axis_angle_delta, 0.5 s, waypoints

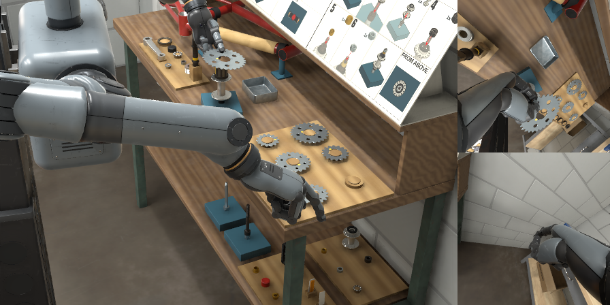R 378 -388 264, 9 -3 -100, 94 -34 9, 0, tips 35 77 95, 30 110 121, 6 40 65, -13 38 60. L 454 466 172, 17 -97 -17, -10 -19 98, 0, tips 19 -44 120, 24 -58 124, 6 -53 123, -14 -43 56. Base. Camera 53 -1368 1094, 19 81 -56, 97 -22 0

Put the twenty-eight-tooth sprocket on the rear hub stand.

right position: -0.1 -0.1 -0.1; rotation: -0.16 -0.15 0.98 0.6; thumb: 0.0 0.0 0.0; index: 0.0 -0.1 0.0; middle: 0.0 0.0 0.0; ring: 0.0 0.0 0.0
left position: -0.3 0.8 -1.5; rotation: 0.00 0.01 -1.00 2.9; thumb: 0.2 -2.5 -1.5; index: -0.1 1.7 -0.7; middle: 0.0 1.3 -0.8; ring: 0.0 0.0 0.0
base: 0.0 0.0 0.1
